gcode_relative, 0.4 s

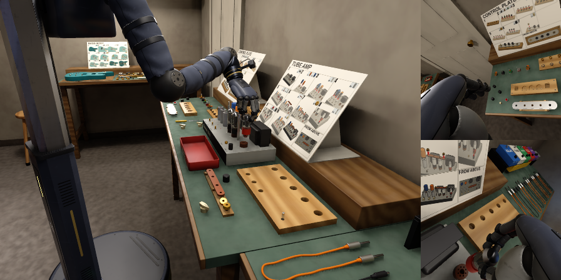R 417 -408 168, 0 0 -100, -18 -98 0, 20, tips 16 29 124, 23 64 125, 6 64 125, -10 42 56, -22 41 51. L 459 330 454, 0 0 -100, -100 0 0, 96, tips 15 12 123, 21 -106 124, 4 -106 125, -13 -107 122, -28 -104 102. Base. Camera -291 -955 450, 64 66 -38, 72 -69 0

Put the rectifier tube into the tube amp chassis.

T1 G91 G1 X2.3 Y8.5 Z-9.8 A0.0 B0.0 C0.0 S5.2
T1 M100 (thumb) -1.3 -0.1 0.6
T1 M100 (ring) 0.4 1.1 -0.7
